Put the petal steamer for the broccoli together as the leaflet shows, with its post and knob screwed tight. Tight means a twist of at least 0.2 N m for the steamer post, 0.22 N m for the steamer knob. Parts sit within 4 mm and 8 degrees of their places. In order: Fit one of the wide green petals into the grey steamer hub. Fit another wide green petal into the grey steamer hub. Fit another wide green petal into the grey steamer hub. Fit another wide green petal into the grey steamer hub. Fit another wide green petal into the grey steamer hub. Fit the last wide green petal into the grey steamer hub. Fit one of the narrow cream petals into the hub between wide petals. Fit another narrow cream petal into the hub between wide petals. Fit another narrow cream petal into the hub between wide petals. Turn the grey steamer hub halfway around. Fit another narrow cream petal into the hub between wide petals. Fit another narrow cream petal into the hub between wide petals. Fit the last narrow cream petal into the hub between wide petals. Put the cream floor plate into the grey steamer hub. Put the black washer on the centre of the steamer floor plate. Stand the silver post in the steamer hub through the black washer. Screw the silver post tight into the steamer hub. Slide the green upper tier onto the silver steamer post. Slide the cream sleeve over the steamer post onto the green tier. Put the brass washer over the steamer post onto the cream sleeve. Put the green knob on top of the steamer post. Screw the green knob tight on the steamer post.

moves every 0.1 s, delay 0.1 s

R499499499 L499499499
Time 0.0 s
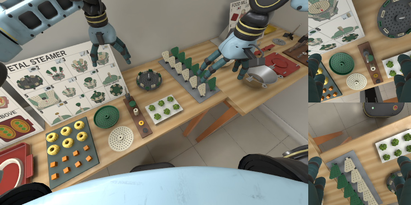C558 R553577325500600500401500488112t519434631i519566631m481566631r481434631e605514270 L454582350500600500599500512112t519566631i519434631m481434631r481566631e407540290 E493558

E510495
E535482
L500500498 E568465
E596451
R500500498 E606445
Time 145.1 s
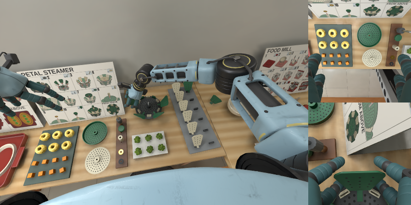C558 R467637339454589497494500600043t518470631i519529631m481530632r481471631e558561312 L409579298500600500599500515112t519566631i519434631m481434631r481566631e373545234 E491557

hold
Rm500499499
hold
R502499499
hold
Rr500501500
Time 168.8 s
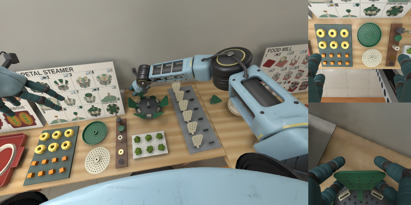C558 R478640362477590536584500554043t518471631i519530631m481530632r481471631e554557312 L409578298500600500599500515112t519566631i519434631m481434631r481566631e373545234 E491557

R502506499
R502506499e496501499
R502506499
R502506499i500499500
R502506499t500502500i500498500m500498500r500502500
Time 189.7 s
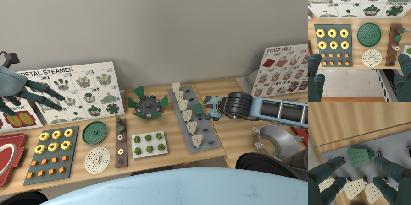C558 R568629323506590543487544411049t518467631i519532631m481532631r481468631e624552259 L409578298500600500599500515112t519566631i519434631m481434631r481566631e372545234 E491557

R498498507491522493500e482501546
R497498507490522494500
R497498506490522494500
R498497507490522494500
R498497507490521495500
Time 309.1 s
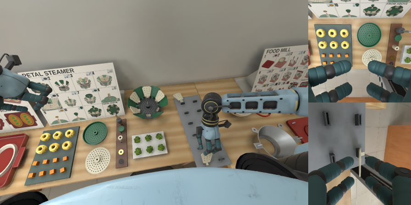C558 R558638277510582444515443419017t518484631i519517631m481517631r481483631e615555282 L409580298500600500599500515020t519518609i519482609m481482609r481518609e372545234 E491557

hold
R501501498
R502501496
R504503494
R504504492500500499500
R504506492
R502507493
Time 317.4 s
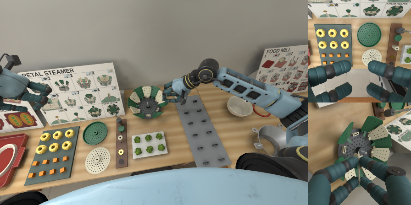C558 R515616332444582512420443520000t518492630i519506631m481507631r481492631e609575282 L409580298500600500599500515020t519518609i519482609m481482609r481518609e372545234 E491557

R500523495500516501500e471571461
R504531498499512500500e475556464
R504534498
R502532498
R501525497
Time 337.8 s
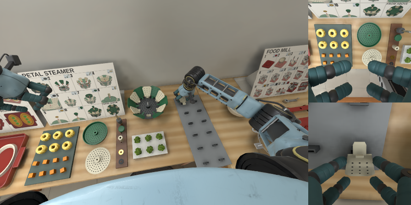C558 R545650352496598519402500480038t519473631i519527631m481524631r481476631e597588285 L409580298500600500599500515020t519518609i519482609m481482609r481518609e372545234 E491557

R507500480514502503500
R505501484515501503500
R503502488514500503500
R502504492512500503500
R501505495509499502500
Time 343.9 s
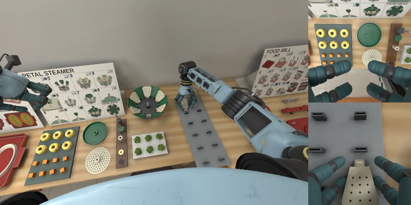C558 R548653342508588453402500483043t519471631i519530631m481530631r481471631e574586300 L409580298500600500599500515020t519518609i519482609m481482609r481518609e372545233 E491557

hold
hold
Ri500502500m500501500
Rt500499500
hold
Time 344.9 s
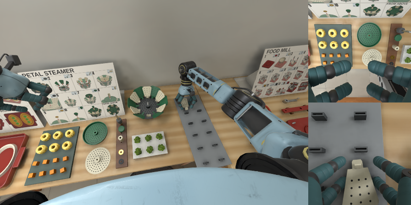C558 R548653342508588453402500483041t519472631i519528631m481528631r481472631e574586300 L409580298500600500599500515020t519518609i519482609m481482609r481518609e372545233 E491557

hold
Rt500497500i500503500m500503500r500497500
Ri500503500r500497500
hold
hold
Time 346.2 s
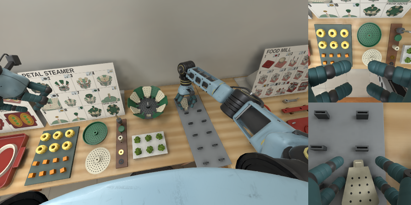C558 R548652342511588453402501478047t519468631i519532631m481531631r481468631e573586300 L409580298500600500599500515020t519518609i519482609m481482609r481518609e372545233 E491557

hold
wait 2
Rt500503500i500496500m500497500r500504500
Rt500506499i500491499m500491499r500509499
Rt500502500i500497500m500497500r500503500
Ri500501500m500500501r500499500
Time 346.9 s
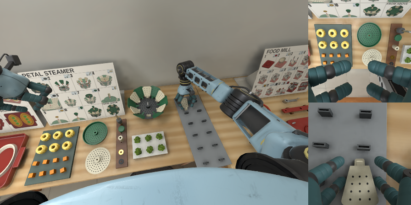C558 R548652343513588454403501475042t519471631i519529631m481529631r481471631e573586301 L409580298500600500599500515020t519518609i519482609m481482609r481518609e372545233 E491557

Rr500498500
Rm500502500
R500499499i500501500
R500498499
R500497499
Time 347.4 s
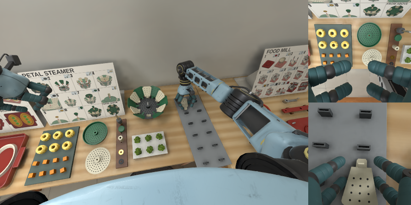C558 R548652343513588454403501475042t519471631i519529631m481529631r481471631e573586301 L409580298500600500599500515020t519518609i519482609m481482609r481518609e372545233 E491557

R501497500
R501497500
hold
hold
hold
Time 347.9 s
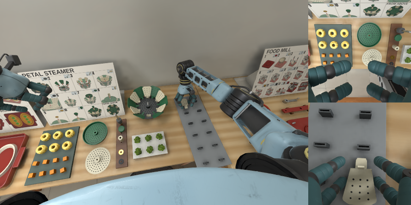C558 R548652343513588454403501475042t519471631i519529631m481529631r481471631e573585301 L409580298500600500599500515020t519518609i519482609m481482609r481518609e372545233 E491557

hold
R501499497
R501500496
R501501495
R501501495
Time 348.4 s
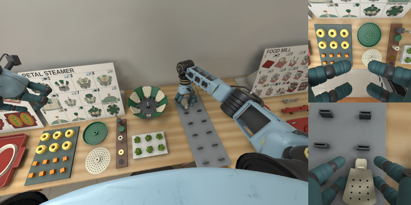C558 R548651343513588454403501475042t519471631i519529631m481529631r481471631e573585301 L409580298500600500599500515020t519518609i519482609m481482609r481518609e373545233 E491557

R501501495
R501501496
R501502497
hold
hold
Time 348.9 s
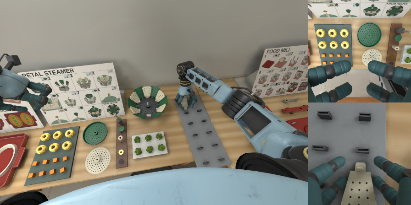C558 R548652341513588454403501475042t519471631i519529631m481529631r481471631e574586300 L409580298500600500599500515020t519518609i519482609m481482609r481518609e372545233 E491557

Rt500494500i500506500m500506500r500494500
Rt500493500i500507500m500507500r500493500
hold
hold
hold
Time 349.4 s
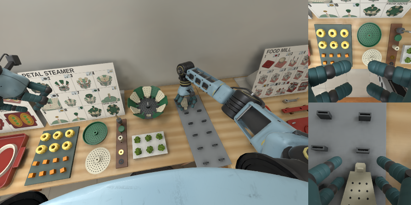C558 R548653341513588454403501475054t519465631i519535631m481535631r481466631e574586300 L409580298500600500599500515020t519518609i519482609m481482609r481518609e372545233 E491557

hold
R500500502503500501500t500496500i500504500m500504500r500496500
R499500506506501502500
R497499512510502503500
R496499517513503504500
R496500520515503504500
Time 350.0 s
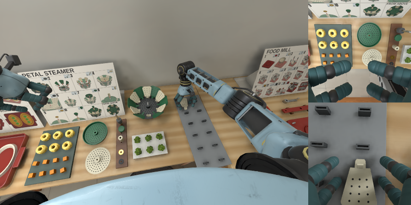C558 R547653343511590459403501476062t519461631i519539631m481539631r481461631e576586299 L409580298500600500599500515020t519518609i519482609m481482609r481518609e373545233 E491557

R497502520515503504500
R497503517514503504500
R497503513511502504500
R498502508508502503500
R500501504504501501500
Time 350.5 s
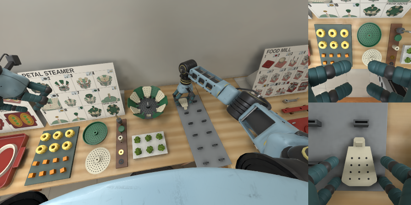C558 R545654351505597476402500480063t519460631i519539631m481539631r481461631e579586298 L409580298500600500599500515020t519518609i519482609m481482609r481518609e372545233 E491557

hold
Rt500504500i500496500m500496500r500504500
Ri500494500m500494500r500506500
Rt500504500i500496500m500496500r500504500
Rt500503500i500495500m500495500r500505500
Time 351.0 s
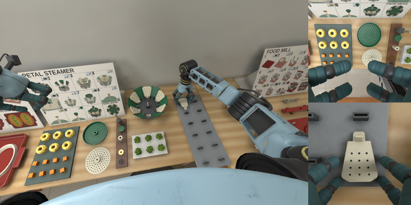C558 R545654353504598479402500481058t519463631i519537631m481537631r481463631e579587298 L409580298500600500599500515020t519518609i519482609m481482609r481518609e372545233 E491557

Rt500501500i500499500m500499500r500500501
Rr500499500
Ri500501500m500501500r500499500
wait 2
R501496499t500496500i500505500m500505500r500496500
R501492499
R501487499
R500483498
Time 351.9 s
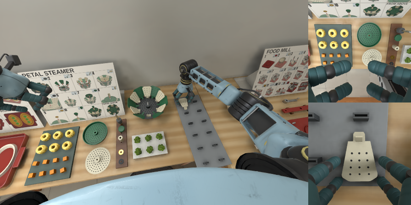C558 R545653353504598480402500481059t519463631i519537631m481537631r481463631e580586298 L409580298500600500599500515020t519518609i519482609m481482609r481518609e372545233 E491557

R500480499500499500500
R500480500501497500500
R500483499502491501500
R498487498503485501500
R497492497504480502500
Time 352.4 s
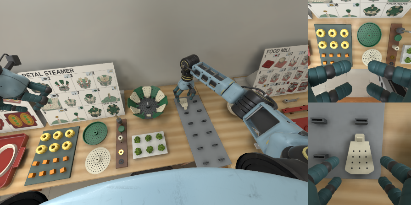C558 R545646353505598481403500478062t519461631i519539631m481539631r481461631e582585298 L409580298500600500599500515020t519518609i519482609m481482609r481518609e372545234 E491557

R497495497504477502500
R497497496505476503500
R498498496505475503500
R498498496505476503500
R498499496504476503500
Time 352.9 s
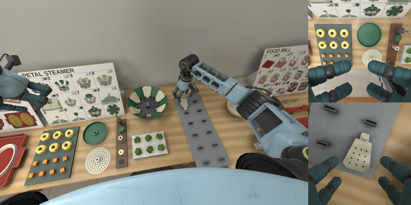C558 R544644352507599489414500449062t519461631i519539631m481539631r481461631e586584297 L409580298500600500599500515020t519518609i519482609m481482609r481518609e372545233 E491557

R498499496504476504500
R498499496504476504500
R499498495503475504500
R499498495503475505500
R499498495503475505500
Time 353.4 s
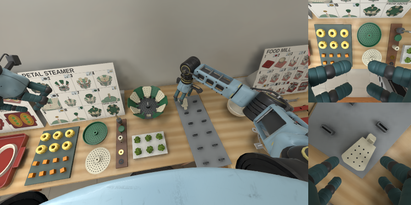C558 R543644351504600497437500423062t519461631i519539631m481539631r481461631e590583295 L409580298500600500599500515020t519518609i519482609m481482609r481518609e372545234 E491557

R499499495503476505500
R500499495502476505500
R500499495502476505500
R500499495501476505500
R501499496501476506500
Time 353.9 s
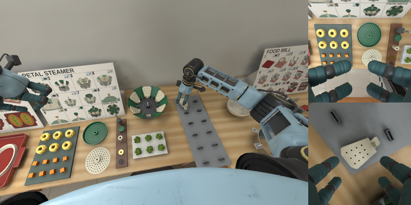C558 R542643349498600501467500406062t519461631i519539631m481539631r481461631e594582292 L409580298500600500599500515020t519518609i519482609m481482609r481518609e372545234 E491557

R501499496501476506500
R501499496501476506500
R501498495500476506500
R501498496500476506500
R502498496499476506500
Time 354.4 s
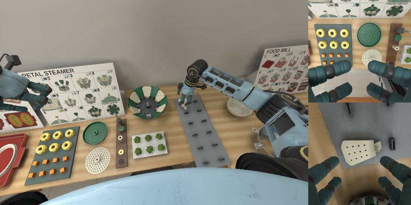C558 R542643348490599500501500400062t519461631i519539631m481539631r481461631e598581291 L409580298500600500599500515020t519518609i519482609m481482609r481518609e372545234 E491557

R502499496499475505500
R502499496499475505500
R502499496499476505500
R503498497498476505500
R503498498498476505500
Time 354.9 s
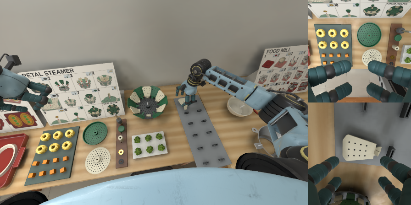C558 R542643347483598493535500406062t519461631i519539631m481539631r481461631e599580290 L409580298500600500599500515020t519518609i519482609m481482609r481518609e372545234 E491557

R503498498497476505500
R502499497497476505500
R503499497497476504500
R504499497497475504500
R503498498496475504500
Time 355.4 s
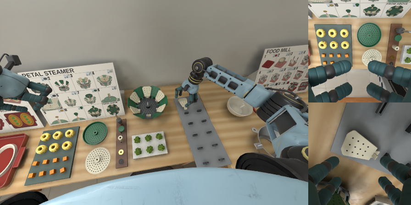C558 R543642346481597482567500426062t519461631i519539631m481539631r481461631e596579292 L409580298500600500599500515020t519518609i519482609m481482609r481518609e372545234 E491557

R503499498496476504500
R503499498496476503500
R503499499496476503500
R503499499495475502500
R503499499495476502500
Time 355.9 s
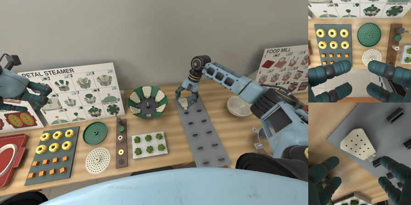C558 R544642345483594472587500450062t519461631i519539631m481539631r481461631e593579295 L409580298500600500599500515020t519518609i519482609m481482609r481518609e372545234 E491557

R503499499495476501500
R503499499495476501500
R503499499495475501500
R503499499495475501500
R502499500495476500500
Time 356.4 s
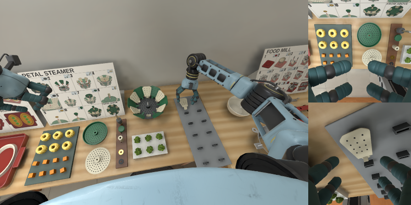C558 R545642345493592460599500483062t519461631i519539631m481539631r481461631e586578300 L409580298500600500599500515020t519518609i519482609m481482609r481518609e372545233 E491557

R502500500495476500500
R502504500496479499500
R502510499497483499500i500499500m500499500r500501500
R502515499498489499500t500504500i500494500m500494500r500506500
R501518499t500503500i500497500m500497500r500503500
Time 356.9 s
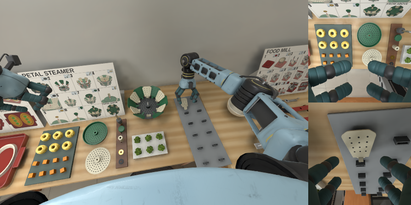C558 R547643345508588454599500516061t519461631i519539631m481539631r481462631e577577304 L409580298500600500599500515020t519518609i519482609m481482609r481518609e372545233 E491557

R501516499500498500500t500504500i500495500m500495500r500505500
R500513498t500501500i500499500m500499500r500500499
R500508498r500499500
Ri500501500m500501500r500499500
hold
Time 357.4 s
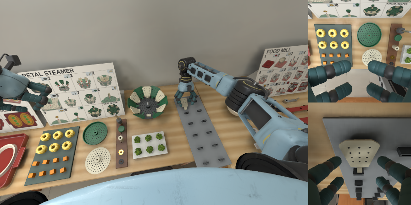C558 R547649344509588454598500519054t519465631i519535631m481535631r481465631e575579304 L409580298500600500599500515020t519518609i519482609m481482609r481518609e372545233 E491557

hold
hold
R501501500
R501503502
R501505502
R501504502
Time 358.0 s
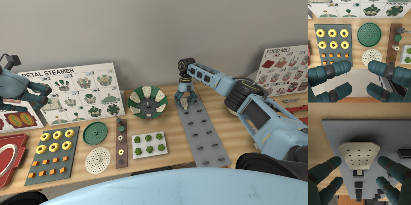C558 R547650345509588454598500519054t519465631i519535631m481535631r481465631e574579304 L409580298500600500599500515020t519518609i519482609m481482609r481518609e372545233 E491557

R501503501
hold
hold
hold
Rt500505500i500495500m500495500r500505500
hold
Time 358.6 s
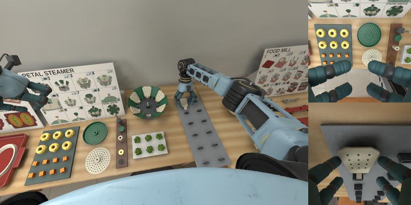C558 R547651346509588454598500519054t519465631i519535631m481535631r481465631e572579304 L409580298500600500599500515020t519518609i519482609m481482609r481518609e372545233 E491557

Rt500505500i500495500m500495500r500505500
Rt500505500i500495500m500495500r500505500
Rt500502500i500498500m500498500r500502500
hold
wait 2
R501496498504500501500
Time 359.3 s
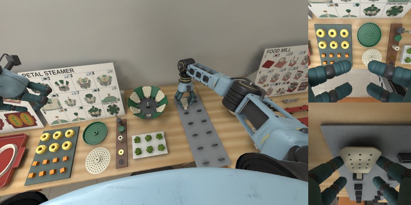C558 R547651346509588454598500519047t519469631i519532631m481529631r481471631e572579304 L409580298500600500599500515020t519518609i519482609m481482609r481518609e372545233 E491557

R502492496508500502500
R503488494513500503500
R503486492518500504500
R503486490521501504500e548499477
R502487488522501505500
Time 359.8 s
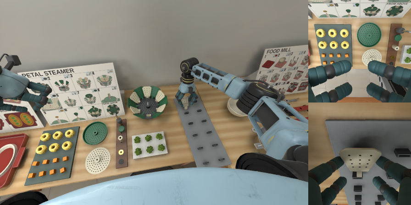C558 R547647344506596471598499520047t519469631i519532631m481529631r481471631e588578299 L409580298500600500599500515020t519518609i519482609m481482609r481518609e372545233 E491557

R502489487522501505500
R502491486522500505500
R502494485522500505500
R503496483522500505500
R502496481522500505500
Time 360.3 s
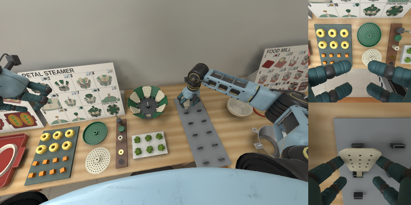C558 R548644341501600500598499519047t519469631i519532631m481529631r481471631e601577290 L409580298500600500599500515020t519518609i519482609m481482609r481518609e372545234 E491557

R502497480522500505500
R501497480522500505500
R501498481522500505500
R501499483519500505500
R501500486515500504500
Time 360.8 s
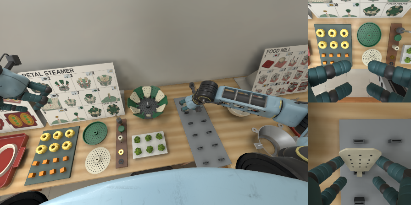C558 R548643334495595531598499518047t519469631i519532631m481529631r481471631e613572278 L409580298500600500599500515020t519518609i519482609m481482609r481518609e372545234 E491557

R501500491
hold
hold
hold
hold
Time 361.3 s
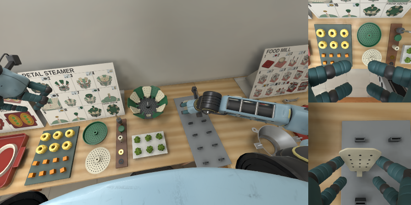C558 R548643332492591541598500518047t519469631i519532631m481529631r481471631e616570273 L409580298500600500599500515020t519518609i519482609m481482609r481518609e372545234 E491557

hold
R501499500498499499500
R501499501496499497500
R501500502494498496500
R500500501493498496500
R500499501495499497500
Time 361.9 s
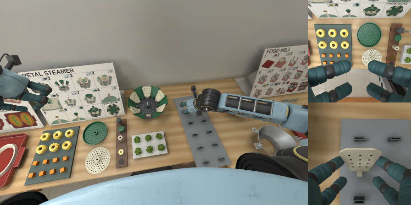C558 R548643332494593537598498520047t519469631i519532631m481529631r481471631e616571274 L409580298500600500599500515020t519518609i519482609m481482609r481518609e372545234 E491557

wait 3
R500500499
hold
hold
R499500498
R498500498
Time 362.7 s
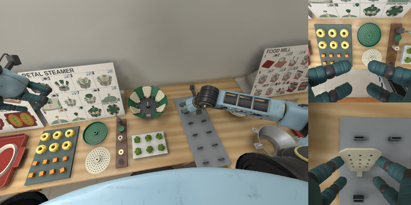C558 R548643332496594533598497520047t519469631i519532631m481529631r481471631e614572276 L409580298500600500599500515020t519518609i519482609m481482609r481518609e372545234 E491557

hold
hold
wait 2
R501500499
R502501499
R502502499
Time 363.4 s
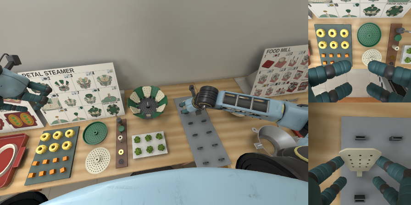C558 R548643332496594533598497520047t519469631i519532631m481529631r481471631e614572276 L409580298500600500599500515020t519518609i519482609m481482609r481518609e372545234 E491557

R501503499
R501503499
R501503499
hold
hold
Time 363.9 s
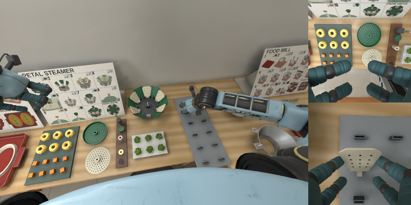C558 R548645332496594533598497520047t519469631i519532631m481529631r481471631e614572276 L409580298500600500599500515020t519518609i519482609m481482609r481518609e372545234 E491557

hold
R500502498
R500503498
R500505499
R500504499
R500505499
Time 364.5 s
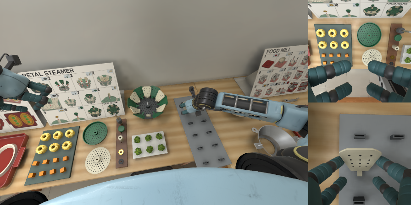C558 R548646332496594533598497520047t519469631i519532631m481529631r481471631e614573276 L409580298500600500599500515020t519518609i519482609m481482609r481518609e372545234 E491557

R501505499
hold
hold
Rt500501500i500499500
Rt500499500i500501500m500501500r500499500
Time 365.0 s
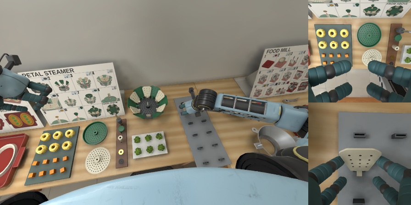C558 R548648332496594533598497520047t519469631i519532631m481529631r481471631e614573276 L409580298500600500599500515020t519518609i519482609m481482609r481518609e372545234 E491557

Rt500496500i500504500m500504500r500496500
Rt500494500i500506500m500506500r500494500
Rt500492500i500508500m500509500r500491500
Ri500505500
Ri500502500
Rt500499500
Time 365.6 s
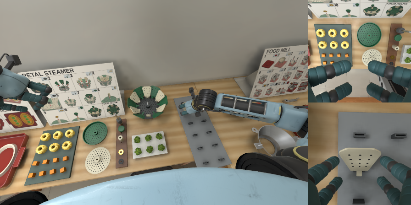C558 R548648332496594533598497520062t519461631i519539631m481538631r481462631e614573276 L409580298500600500599500515020t519518609i519482609m481482609r481518609e372545234 E491557

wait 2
R500496498
R501492496
R501487495
R502482494
R502478495
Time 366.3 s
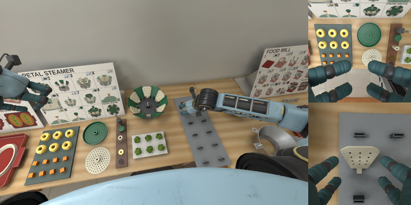C558 R549645331496594533598497520062t519461631i519539631m481539631r481461631e614573275 L409580298500600500599500515020t519518609i519482609m481482609r481518609e372545234 E491557

R500474496500501499500
R500473498499506497500
R498474499498512496500
R497481501497517494500
R497488502496521493500
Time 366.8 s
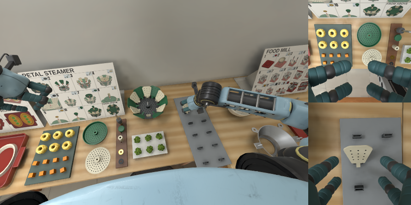C558 R548634330503595532599494510062t519461631i519539631m481539631r481461631e614571277 L409580298500600500599500515020t519518609i519482609m481482609r481518609e372545234 E491557

R497494503496522492500
R497497503496523492500
R498498504495523492500
R497499504495523492500t500506500i500494500m500494500r500506500
R498498505494523493500t500512500i500488500m500488500r500512500
